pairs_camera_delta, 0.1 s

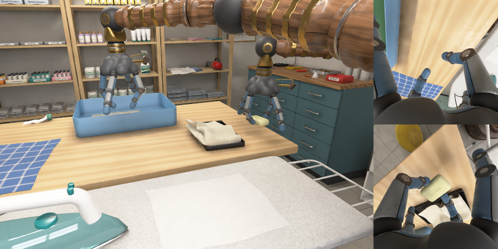R 297 -23 1028, 0 94 35, -87 18 -47, 46, tips 0 -33 179, 116 0 177, 0 33 178, -115 0 177. L -232 -76 908, 2 94 35, 100 1 -10, 50, tips 0 34 179, 146 0 157, 0 -35 179, -146 0 158. Camera 424, -2 -94 -35

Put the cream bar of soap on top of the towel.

R: position x=-14 y=-13 z=+0 rotation rx=+0.8 ry=-7.2 rz=-2.2 grip=-15 thumb thumb_x=+0 thumb_y=+12 thumb_z=-5 index index_x=+0 index_y=+0 index_z=+0 middle middle_x=+0 middle_y=-17 middle_z=-7 ring ring_x=+0 ring_y=+0 ring_z=+0 | L: position x=+0 y=+0 z=+0 rotation rx=+0.0 ry=+0.0 rz=+0.1 grip=+1 thumb thumb_x=+0 thumb_y=+0 thumb_z=+0 index index_x=+0 index_y=+0 index_z=+0 middle middle_x=+0 middle_y=+0 middle_z=+0 ring ring_x=+0 ring_y=+0 ring_z=+0
